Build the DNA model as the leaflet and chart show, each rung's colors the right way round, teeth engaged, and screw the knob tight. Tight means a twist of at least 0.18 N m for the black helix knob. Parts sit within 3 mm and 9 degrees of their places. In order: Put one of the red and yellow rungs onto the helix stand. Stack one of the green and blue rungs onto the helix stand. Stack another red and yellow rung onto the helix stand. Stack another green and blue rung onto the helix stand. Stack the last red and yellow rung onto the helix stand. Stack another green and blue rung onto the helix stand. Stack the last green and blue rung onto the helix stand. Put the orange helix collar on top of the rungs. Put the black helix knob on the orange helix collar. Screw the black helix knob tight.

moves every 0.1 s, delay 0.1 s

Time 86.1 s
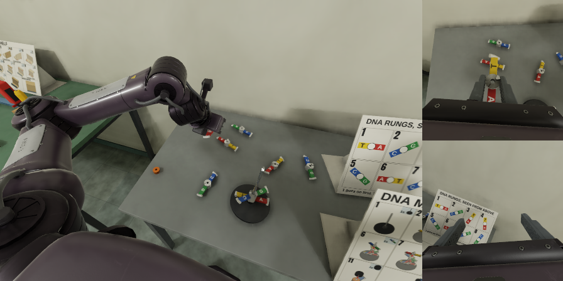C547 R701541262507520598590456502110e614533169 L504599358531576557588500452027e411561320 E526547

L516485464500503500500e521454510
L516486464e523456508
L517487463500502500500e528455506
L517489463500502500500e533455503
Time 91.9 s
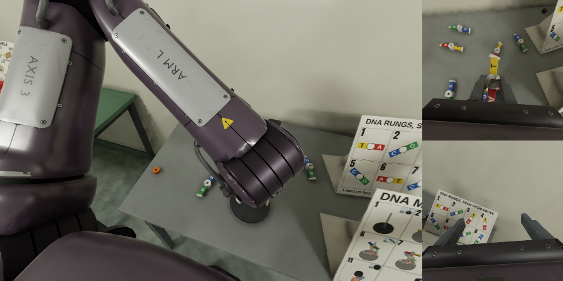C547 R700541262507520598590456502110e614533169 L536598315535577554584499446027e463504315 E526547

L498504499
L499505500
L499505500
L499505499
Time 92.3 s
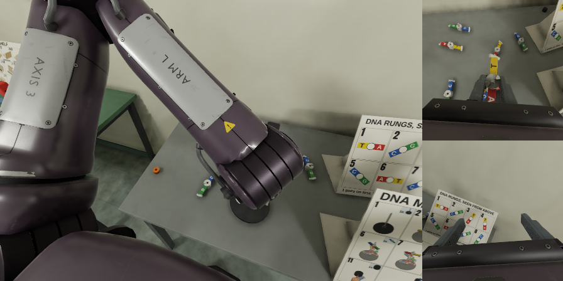C547 R700541262507520598590456502110e614533169 L536600315535577554584499446027e464505315 E526547

L498505499
L498505499
L499505499
L499505500
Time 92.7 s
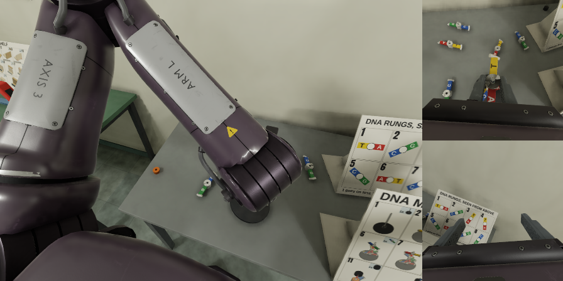C547 R700541262507520598590456502110e614533169 L536602315535577554584499447027e466506315 E526547

L499505500
L498505499
L498505499
L499505499
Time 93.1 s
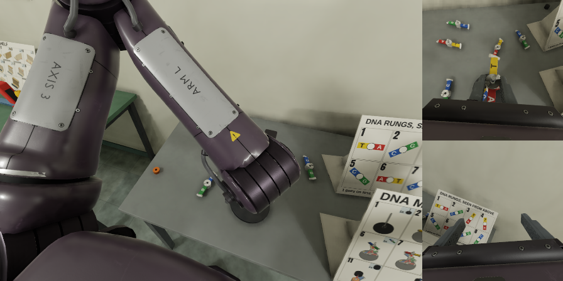C547 R700541262507520598590456502110e614533169 L536605315535577554584499446027e467507316 E526547

L499505500
L499505500
L498505499
L498505499
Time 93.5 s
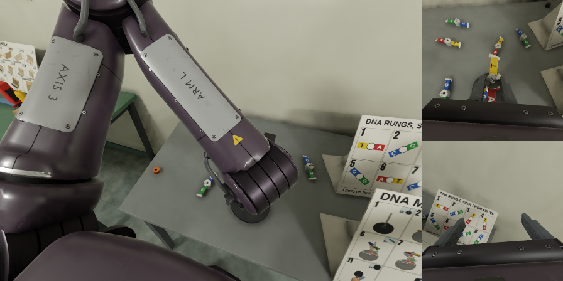C547 R700541262507520598590456502110e614533169 L536607315535577554584499446027e469509317 E526547

L498505499
L499505500
L499505500
L499504499
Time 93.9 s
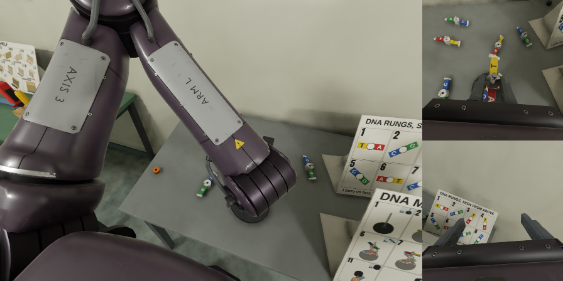C547 R700541262507520598590456502110e614533169 L536610315535577554584499446027e470510317 E526547

L498504499
L498505500
L499506500
L499505499
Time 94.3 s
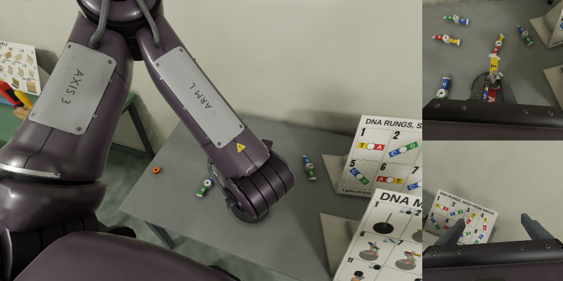C547 R700541262507520598590456502110e614533169 L536612315535577554584499446027e472511318 E526547

L499504499
L498505499
L498505499
L499505500
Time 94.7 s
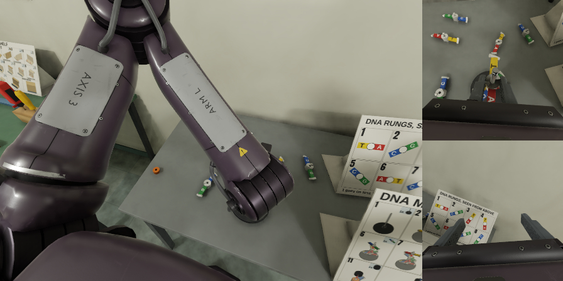C547 R700541262507520598590456502110e614533169 L536615315535576554584499446027e473513318 E526547

L499505500e506501498
L499505499e506501498
L499505498
L498505499
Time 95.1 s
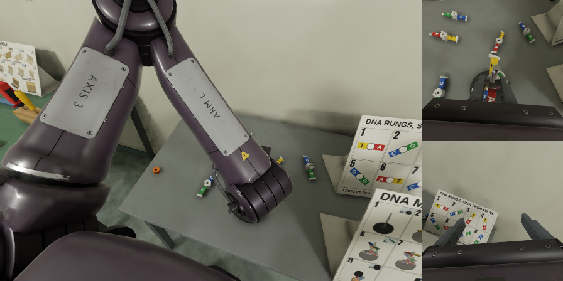C547 R700541262507520598590456502110e614533169 L536617315535576554585500447027e475514318 E526547

L499505499
L499505499
L499505499
L499505499
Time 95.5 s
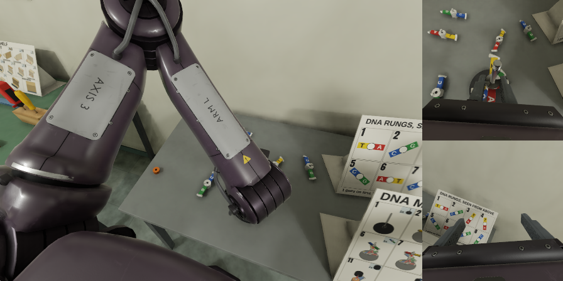C547 R700541262507520598590456502110e614533169 L536620315535577554584500446027e477515318 E526547

L499505499
L499505500
L498505500
L498505499
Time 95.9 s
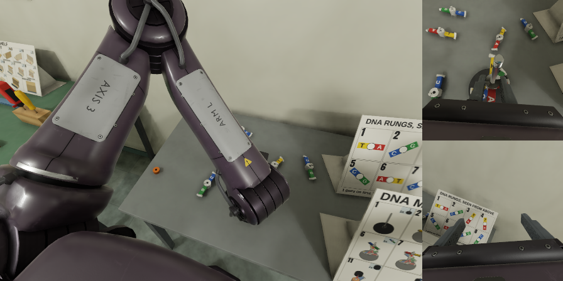C547 R700541262507520598590456502110e614533169 L536622315535577554584499446027e478517319 E526547

L499505499
L499505499
L498505499
L498505499
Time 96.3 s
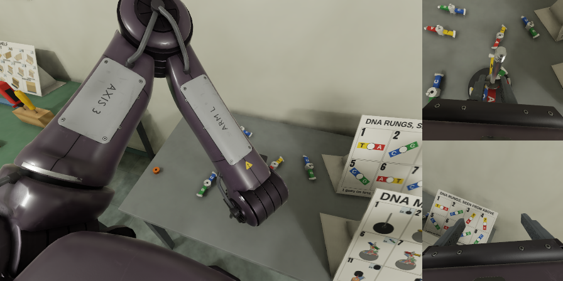C547 R700541262507520598590456502110e614533169 L536625315535576554584500446027e479519319 E526547

L499505500
L499505500
L499504499
L499504499
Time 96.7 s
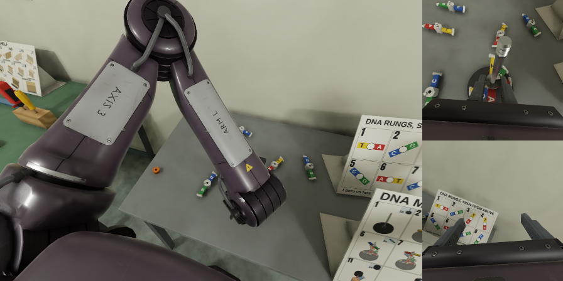C547 R700541262507520598590456502110e614533169 L536627315535577554584499446027e480521320 E526547

L499505500
L499505500
L498505499
L498505499
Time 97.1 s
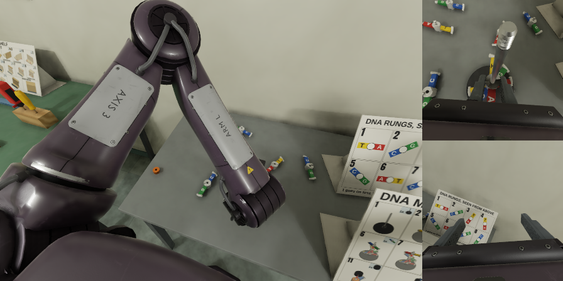C547 R700541262507520598590456502110e614533169 L536629315535577554584499446027e482522320 E526547

L499504500
L499503500
hold
L498501499
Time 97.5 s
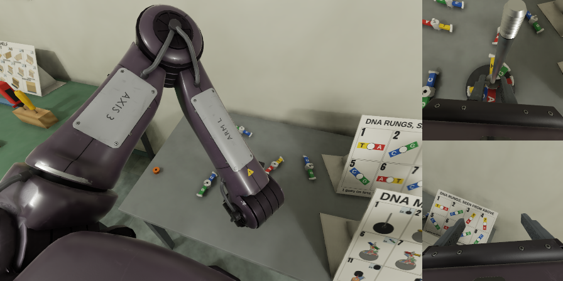C547 R700541262507520598590456502110e614533169 L536631315535577554584499446027e482524320 E526547

L498501499
L499501499
L499501500
L499501500
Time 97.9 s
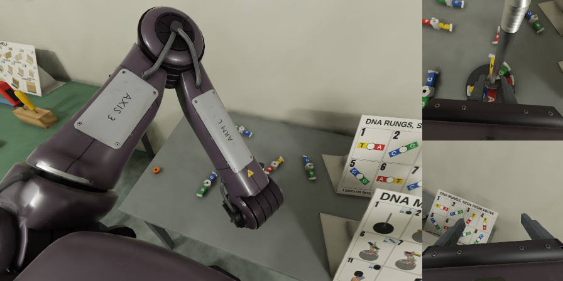C547 R700541262507520598590456502110e614533169 L536632315535577554584499446027e483524320 E526547

hold
L499501500
L499502500
hold
L499500500
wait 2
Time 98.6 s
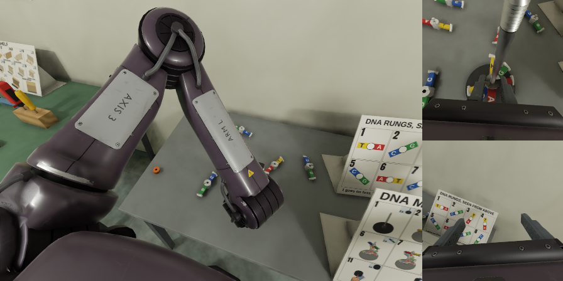C547 R700541263507520598590456502110e614533170 L536632315535576554584500446027e483525320 E526547

hold
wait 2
L499500499500500500533
hold
hold
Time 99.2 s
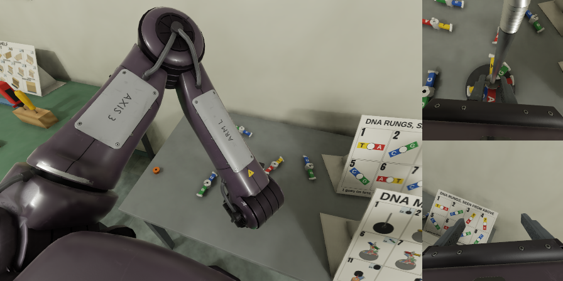C547 R700541263507520598590456502110e614533169 L536632315535577554584500446027e483524320 E526547

hold
L499499500
hold
L498498499
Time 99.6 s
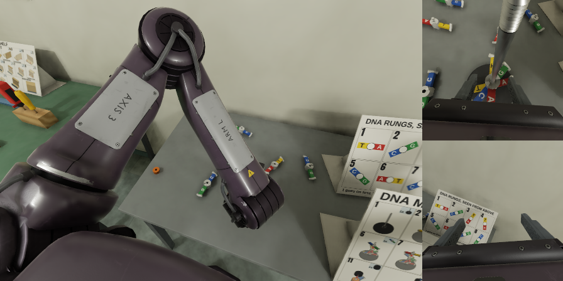C547 R700541262507520598590456502110e614533169 L536632315535577554584500446060e483525320 E526547

L496494496
L493487491
L488479482
L486477479e506479486
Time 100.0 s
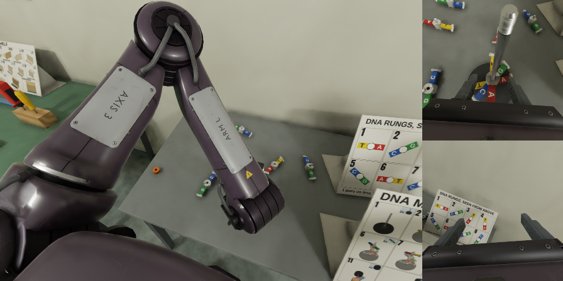C547 R700541262507520598590456502110e614533169 L534628312535577554584499446060e483523319 E526547

L490486487e506484488
hold
hold
hold
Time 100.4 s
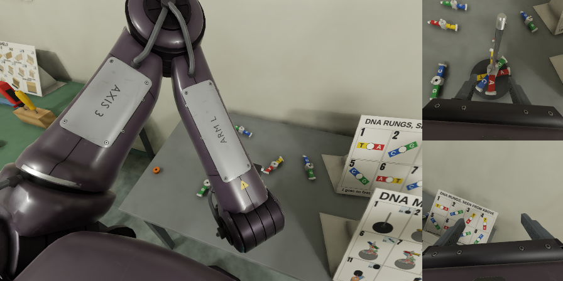C547 R700541263507520598590456502110e614533170 L531624308535577554584500446060e484517316 E526547

hold
L498490499
L498479499499500501500
L498469500
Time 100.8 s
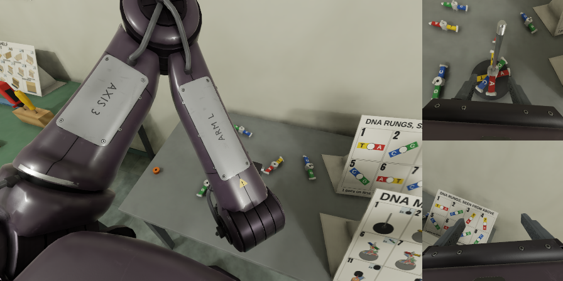C547 R700541262507520598590456502110e614533169 L531621308535577554584500446060e483516316 E526547

L498461502498501501500
L498458503498502501500
L498458504497501502500e459481497
L502459508497502502500e461486496
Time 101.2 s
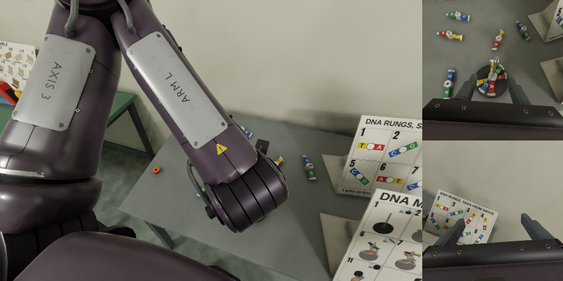C547 R700541263507520598590456502110e614533169 L531604309534579551584500445060e468507316 E526547

L507461513497503502500e464493499
L511468521497505502500e471500502
L514476528497506502500e479504504
L517489533497506502500e491509507
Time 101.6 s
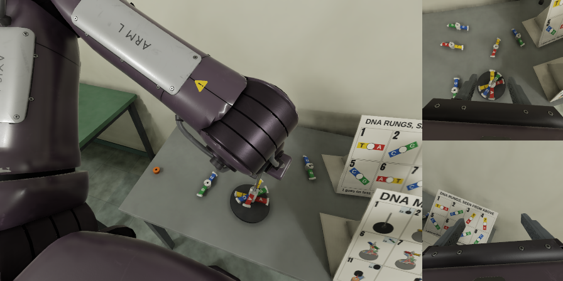C547 R701541263507520598590456502110e614533170 L535589317534582545580500440060e452504315 E526547

L521499534498506502500e502512508
L524503533498506502500e509511508
L525504531498506501500e514510507
L525505531499505501500
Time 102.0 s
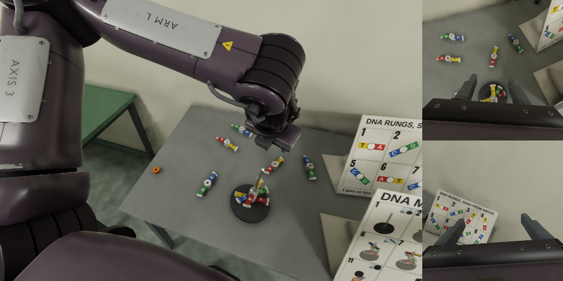C547 R701541262507520598590456502110e614533169 L545588331535586539575500433060e450507318 E526547

L526507530499505501500
L526511528499505501500
L526516527499504500500
L525521524500504500500
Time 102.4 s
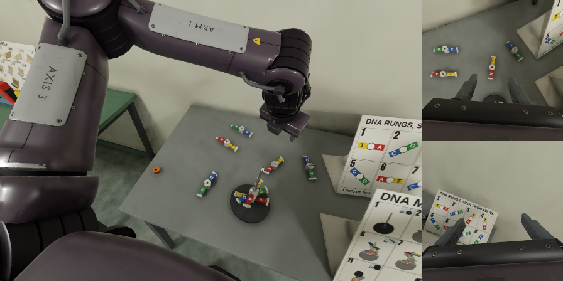C547 R700541262507520598590456502110e614533169 L557592345535587534569500428060e458512321 E526547

L523526521500504500500
L519531516500503500500
L514535512500502500500e523520503
L508539505e518521504
